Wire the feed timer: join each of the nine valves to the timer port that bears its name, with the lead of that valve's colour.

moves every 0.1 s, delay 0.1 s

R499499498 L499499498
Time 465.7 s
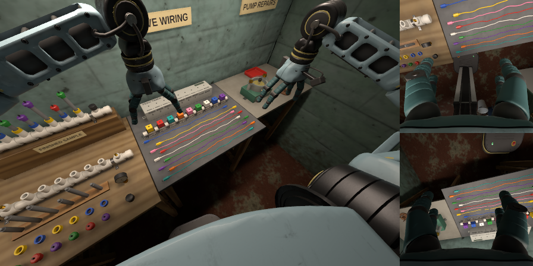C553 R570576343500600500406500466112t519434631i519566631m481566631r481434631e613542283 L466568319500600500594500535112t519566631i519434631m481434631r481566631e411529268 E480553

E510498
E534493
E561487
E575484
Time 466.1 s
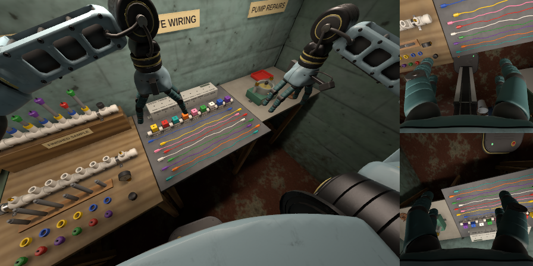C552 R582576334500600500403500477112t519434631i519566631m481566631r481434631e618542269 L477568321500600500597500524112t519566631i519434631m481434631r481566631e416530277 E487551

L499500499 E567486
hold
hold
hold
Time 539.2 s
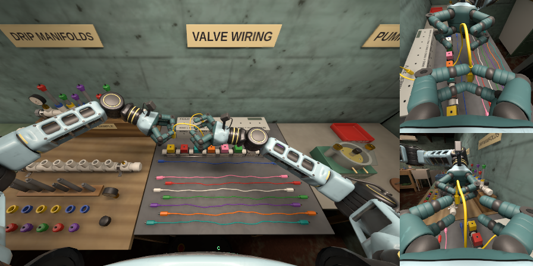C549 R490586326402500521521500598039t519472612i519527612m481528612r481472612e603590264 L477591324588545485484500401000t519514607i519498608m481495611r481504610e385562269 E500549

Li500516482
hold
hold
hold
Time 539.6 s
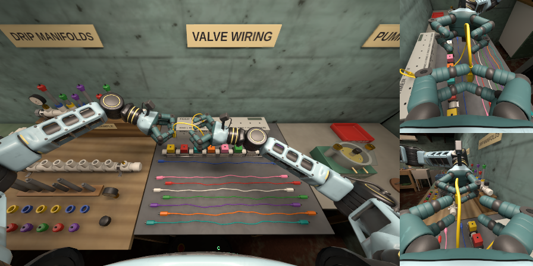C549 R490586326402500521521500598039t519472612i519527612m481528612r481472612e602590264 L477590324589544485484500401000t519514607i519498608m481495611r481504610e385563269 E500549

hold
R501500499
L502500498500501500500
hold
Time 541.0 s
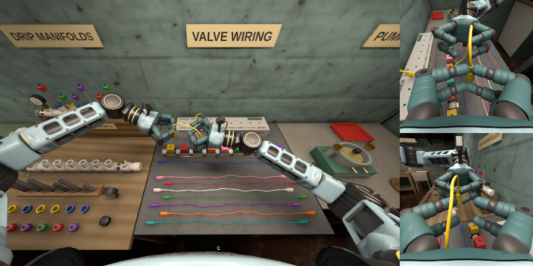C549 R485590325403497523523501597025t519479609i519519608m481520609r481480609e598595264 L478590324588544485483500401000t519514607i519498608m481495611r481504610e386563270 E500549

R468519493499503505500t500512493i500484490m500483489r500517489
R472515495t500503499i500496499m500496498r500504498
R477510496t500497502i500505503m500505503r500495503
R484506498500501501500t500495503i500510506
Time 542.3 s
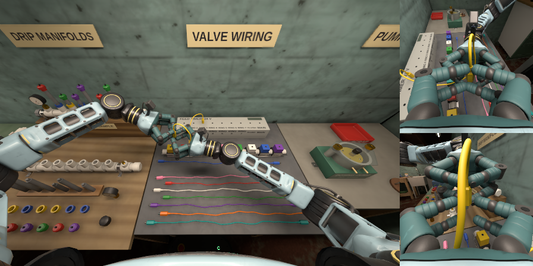C549 R472596324404492527526503596022t519481609i519519609m481519609r481481609e587603264 L478590324588544485483500402000t519514607i519498608m481495611r481504610e386563270 E500549

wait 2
Rt500505500i500495500m500495500r500505500
hold
Rt500505500m500495500
Rt500505500i500495500m500495500r500505500
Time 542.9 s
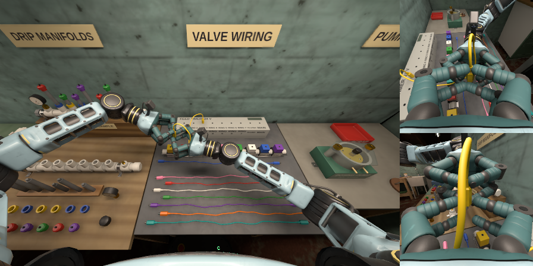C549 R472596324404492527527503596014t519485609i519515609m481515609r481485609e587603264 L478590324588544485483500402000t519514607i519498608m481495611r481504610e386563270 E500549

Rt500503500i500495500m500495500r500505500
Rt500499500i500501500m500495500r500505500
Rt500499499m500495500r500505500
Ri500501499m500495500r500505500
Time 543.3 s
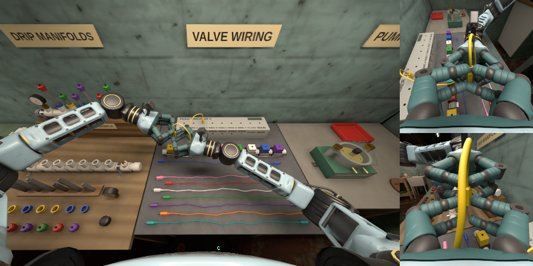C549 R472596324404492527527503596012t519486610i519514610m481510609r481490609e587603264 L478590324588544485483500402000t519514607i519498608m481495611r481504610e386563270 E500549

Rm500495500r500505500
Rt500504498i500495497m500496497r500504497
Rt500511492i500484488m500487488r500513488
Rt500516485i500477477m500480476r500520476
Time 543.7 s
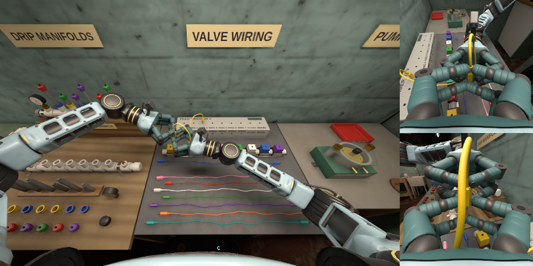C549 R472596324404492527527503596011t519487609i519514608m481506609r481494609e587603264 L478590324588544485483500402000t519514607i519498608m481495611r481504610e386563270 E500549

Rt500515486i500478477m500480476r500520476
Rt500513490i500480483m500480479r500519479 Lt500488491i500517481m500523476r500478476
Rr500519480 Li500516482m500522477r500479477
Rt500513489i500480481m500480479r500520479
Rt500514488i500480480m500480478 Lt500487490i500518479m500523474r500477474
Lt500486488i500520476m500525470r500476471
Rt500515487i500479479m500479477r500521477 Lt500485487i500520475m500525469r500475469
Lt500489491i500514483m500518478r500482479
Lt500497499i500498496m500501493r500499493
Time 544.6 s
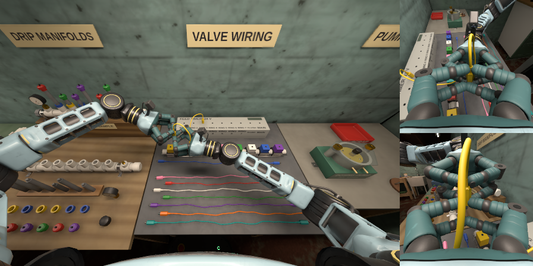C549 R472596324404492527527503596003t519490606i519510606m481504606r481496606e587603264 L478590324588544485483500401000t519514607i519498608m481495611r481504610e386563269 E500549

Lt500504502i500485501m500487498r500513499
Lt500505503i500482502m500486500r500515500
Lt500506503i500483502m500488501
R500500499500500500500 Lt500504502i500492501r500510501
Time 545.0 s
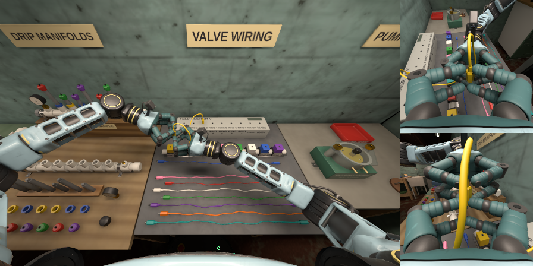C549 R472596324404492527527503596003t519490607i519510607m481504607r481496607e587603264 L478590324589544485483500402016t519518609i519485609m481485609r481514608e386563270 E500549

Lt500501500i500498500r500504500
Lr500501500
R501499499
Lt500499500
hold
L501500499
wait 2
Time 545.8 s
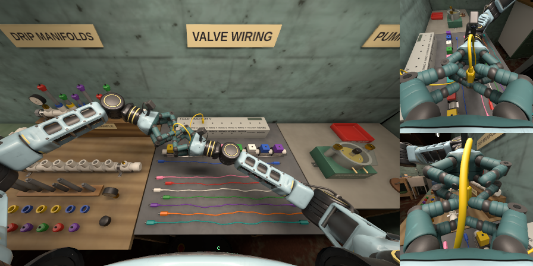C549 R472596324404492527527504596003t519490607i519510607m481504607r481496607e587603264 L478591324588544485483500402022t519519609i519481609m481481609r481519609e386563270 E500549

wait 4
L501499499500499500500
L501499498500499501500
L500499498500497506500
Ri500479477m500479476 L499499497500495511500
L498498497499493516500
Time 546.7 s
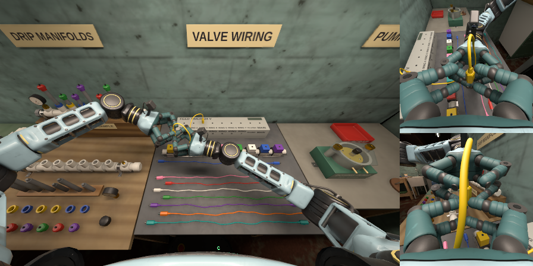C549 R472596324404492527526504596003t519490607i519510607m481504607r481496607e587603264 L478591324587548487485499401022t519519609i519481609m481481609r481519609e385561269 E500549

L497498496499492519500
L497498496499491521500
L496498497499490522500
L496497497500490522500
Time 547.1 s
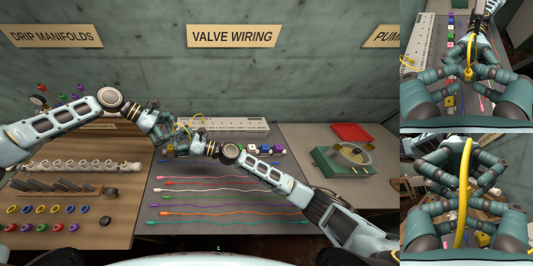C549 R472596324404492527526504596003t519490607i519510607m481504607r481496607e587603264 L476591323575566494495495400022t519519609i519481609m481481609r481519609e385556269 E500549

L496497497500490523500
L497498496500490523500e508478510
L497498496499490523500
L497499497499490523500
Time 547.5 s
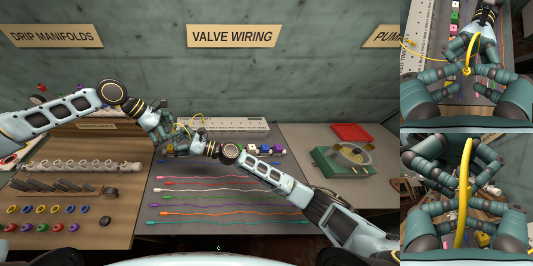C549 R472596324404492527527504596003t519490607i519510607m481504607r481496607e587603264 L474591323556583501508495400022t519519609i519481609m481481609r481519609e386549272 E500549

L497499497499490522500
L497501498500490522500
L497502498500491522500
L498502497500492519500
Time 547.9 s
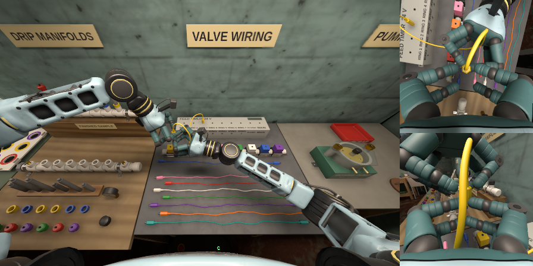C549 R472596324404492527527504596003t519490607i519510607m481504607r481496607e587603264 L473591322535594505519498402022t519519609i519481609m481481609r481519609e391544277 E500549

L499502498500494515500
L500501498500496509500
L500500499500498505500
hold
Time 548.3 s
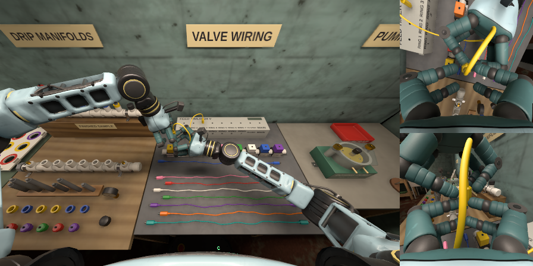C549 R472596324404492527527504596003t519490607i519510607m481504607r481496607e587603264 L472592322522597506525500403022t519519609i519481609m481481609r481519609e394541280 E500549

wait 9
Lt500501499
hold
Lt500495500i500505500m500505500r500495500
Lt500496500
Lt500496500i500505500m500505500r500495500
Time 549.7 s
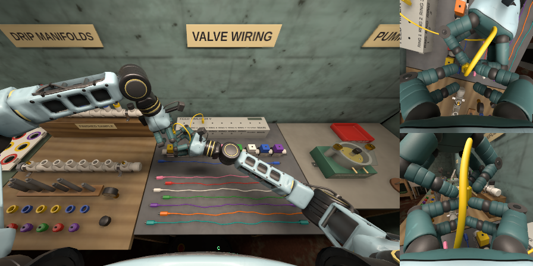C549 R472596324404492527526504596003t519490607i519510607m481504607r481496607e587603264 L472592322521598506525500403019t519517609i519483609m481483609r481518609e395541280 E500549

Lt500495500i500505500m500505500r500495500
Li500505500m500505500r500495500
Lt500495500i500501500m500505500r500495500
Lt500501500i500499500m500505500r500495500
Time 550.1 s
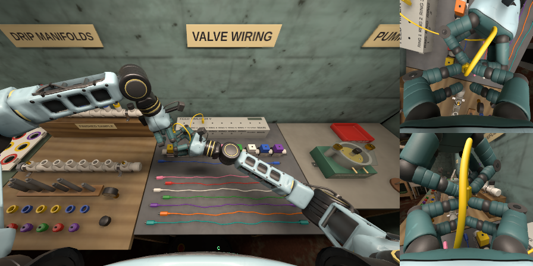C549 R472596324404492527527504596003t519490607i519510607m481504607r481496607e587603264 L472592322521598506525500403010t519513609i519487610m481488609r481512609e395541280 E500549

Lm500505500r500495500
Lm500505500r500495500
Lt500499500i500502499m500500499r500500499
Lt500491494i500514490m500510491r500490491
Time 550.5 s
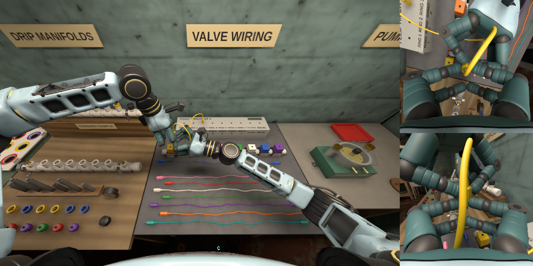C549 R472596324404492527526504596003t519490607i519510607m481504607r481496607e587603264 L472592322521598506525500403012t519514609i519486609m481493609r481507609e395541280 E500549

Lt500485487i500522480m500518480r500482480
Lt500482483i500524473m500521474r500478474
Lt500484485i500523475m500520477r500480477
Lt500484485i500523475m500520478
Lt500484486r500480478
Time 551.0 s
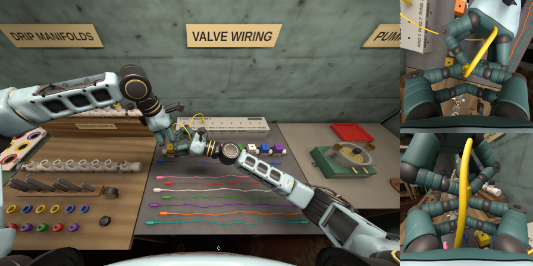C549 R472596324404492527527504596003t519490607i519510607m481504607r481496607e587603264 L472592322521598506525500403006t519511607i519489608m481496606r481505606e395541280 E500549

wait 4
L500498499
hold
hold
Rt500511491i500483485m500484484r500516484
Rt500503498i500494496m500495496r500505496 L500498499
Rt500499500i500501500m500501500r500499500
Rt500497500i500504500m500503500r500497500
Rt500495500i500506500m500506500r500494500
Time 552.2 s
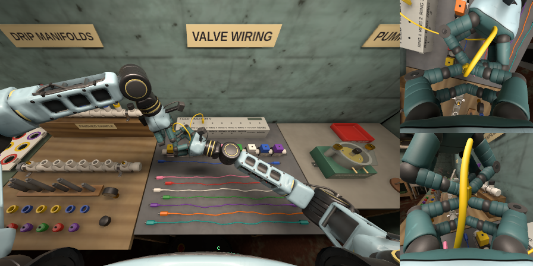C549 R472596324404493527527504596005t519489607i519511607m481506608r481494607e587603264 L472592322521598506525500403006t519511607i519489608m481496606r481505606e395541280 E500549

Rt500484503i500516503m500518502r500483502
Rt500484503i500514503r500483502
Rt500490502i500510502m500514502
Rt500498501i500504501r500493501
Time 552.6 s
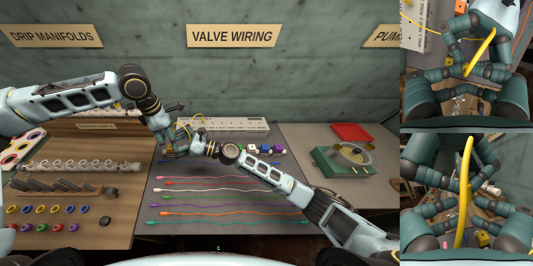C549 R472596324404492527527504596033t519475610i519524609m481521609r481479609e587603264 L472592322521598506525500403005t519511607i519489608m481496606r481505606e395541280 E500549

hold
R502499499
R506499499e504497500
R512498499 L500499499
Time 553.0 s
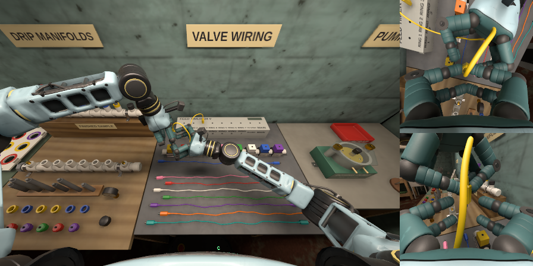C549 R472596324404492527527504596035t519474610i519526610m481525610r481475610e587603264 L472592322521598506525500403005t519511607i519489608m481496606r481505606e395541280 E500549

R523493499 L500498499
R534488499
R545481499500500499500 L500498501500498500500
R551477498499500497500 L500498505500496500500
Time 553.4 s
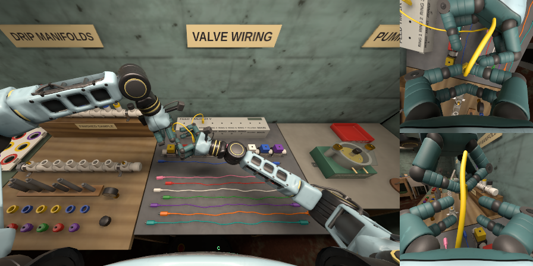C549 R480594324404493527527504596035t519474610i519526610m481525610r481475610e595600261 L472592322521598506525500403005t519511607i519489608m481496606r481505606e395541280 E500549

R550479498498499493500 L498497513500491500500
R546485498497499488500 L497497521500486499500
R540494498496499483500 L495497530501481499500
R535502498495499479500 L493496536501478499500e510495507
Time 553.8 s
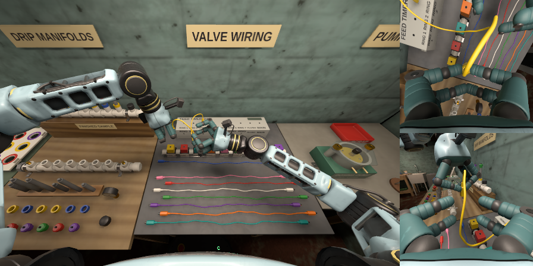C549 R495588324404502527527504596035t519474610i519526610m481525610r481475610e608587259 L471591327521598508535500406005t519511607i519489608m481496606r481505606e396541281 E500549

R533507498495499477500e528446504 L492496539502476499500
R532508498494499475500e522450503 L492497538502475499500
R532509498494499475500 L491503531502475499500
R532509499494499474500 L490511519502476499500
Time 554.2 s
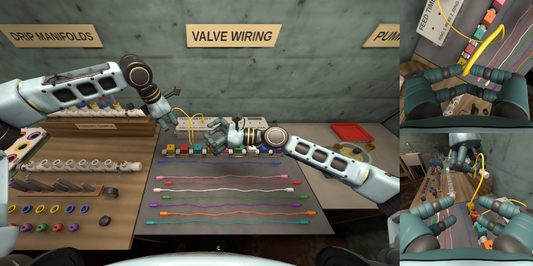C549 R506590323407527524526503597035t519474610i519526610m481525610r481475610e616571260 L469590340519597514558500419005t519511607i519489608m481496606r481505606e399539283 E500549

R532510499494500474500 L488524503502476499500
R531510499494500474500 L486536488501477499500
R530510498494500474500 L484545475501478498500
R529510498494499474500 L483551469501479498500
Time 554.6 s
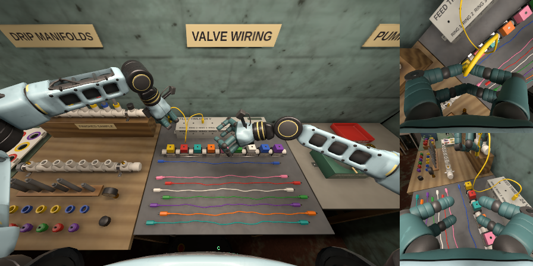C549 R516595322418554521526502597035t519474610i519526610m481525610r481475610e618563260 L465598341515597520578500437005t519511607i519489608m481496606r481505606e396543281 E500549

R528509498494499475500 L486551470501482499500
R526509499494499477500 L489550475500485499500e488516490
R522507499495500481500 L494545484500490500500e496513497
R516505499497500486500 L497538492500494500500
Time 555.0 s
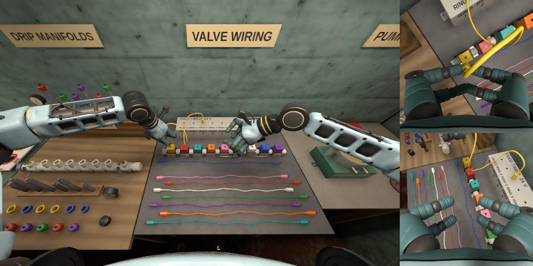C549 R526598322435574516526501597035t519474610i519526610m481525610r481475610e618561262 L461615333513596523589500454005t519511607i519489608m481496606r481505606e391548278 E500549

R510502499 L500529497
L501520499
L501511500
L500505500
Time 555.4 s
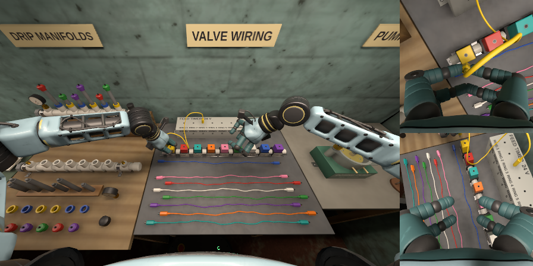C549 R529599322442580515526500597035t519474610i519526610m481525610r481475610e618560263 L460624332511596524590500457005t519511607i519489608m481496606r481505606e392551278 E500549

hold
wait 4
R499500499
L499500499
hold
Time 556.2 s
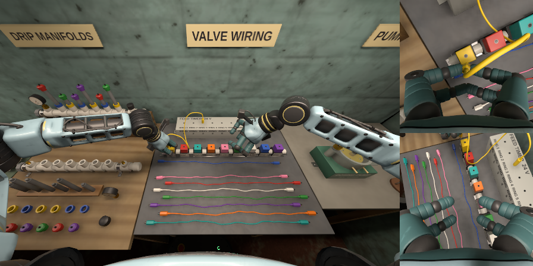C549 R529599322443581515526500597035t519474610i519526610m481525610r481475610e618560263 L460625332511596524590500457005t519511607i519489608m481496606r481505606e392551278 E500549

R499500499
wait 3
L501500502
L502502504501500500500
L504504507501501500500
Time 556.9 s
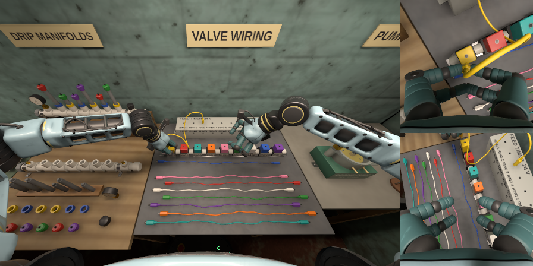C549 R529599322443581515526500597035t519474610i519526610m481525610r481475610e617560263 L460625333511596524590500457005t519511607i519489608m481496606r481505606e392552279 E500549

L505506509502502500500
L504507508
L503509505
L501510502
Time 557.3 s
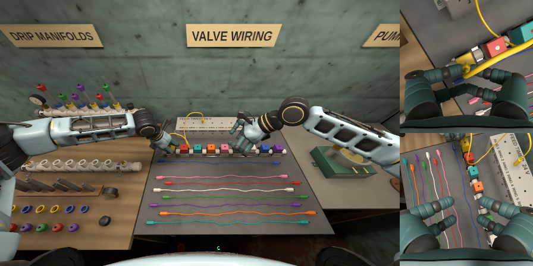C549 R529599322443581515526500597035t519474610i519526610m481525610r481475610e617560263 L462627335512596525590501455005t519511607i519489608m481496606r481505606e394553280 E500549

L501510501
L500509500
L500509499
hold
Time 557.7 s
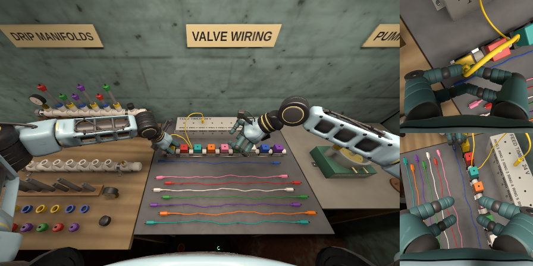C549 R529599322443581515526500597035t519474610i519526610m481525610r481475610e617560263 L462630336512596526589501455005t519510607i519489607m481496606r481505606e395554281 E500549

hold
hold
L499509498
L499512498499500500500
L499515498t500485488
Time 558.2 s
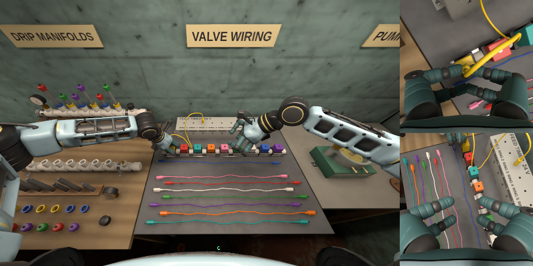C549 R529599322443580515526500597035t519474610i519526610m481525610r481475610e617560264 L462630336512596526589501455005t519510606i519489607m481496606r481505606e394554281 E500549

L499517499t500485487i500523477
L500515499
L500514499
hold
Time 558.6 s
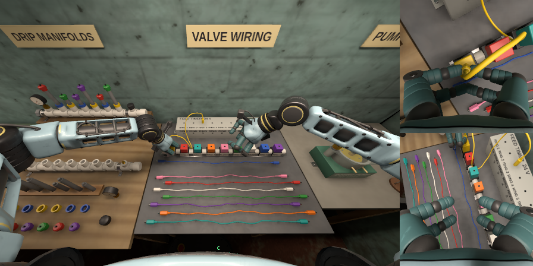C549 R529599323443580515526500597035t519474610i519526610m481525610r481475610e617560264 L462632337513595527590501455005t519510605i519489605m481496606r481505606e395555282 E500549

L499512499
L499508499
L499504499e502497502
L499500499
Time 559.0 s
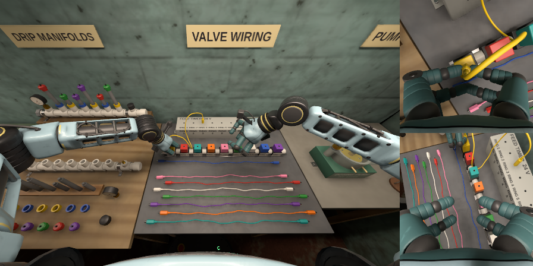C549 R529599323443580515526500597035t519474610i519526610m481525610r481475610e617560264 L462632337513595527590500455005t519510605i519489605m481496606r481505606e394555282 E500549

L500498499
L500498499
L500498499
hold
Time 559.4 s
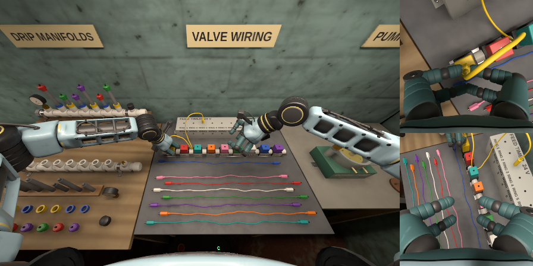C549 R529600322443581515526500597035t519474610i519526610m481525610r481475610e617560263 L462631336512596526590500455005t519510606i519489606m481496606r481505606e395554281 E500549

hold
R506502497499499497500t500504499i500495499m500495499r500505499 Lt500487491i500519484m500516485r500484484
R513506496499498494500t500502499i500497499m500497499r500503499 Lt500495497i500507495m500506495r500494495
R524511494499498489500t500508495i500486493m500487493r500513493 Lt500501500i500499500m500499500r500501500
R534515492498497485500t500506500i500495500m500495500r500505500 Lt500503500i500497500m500497500r500503500
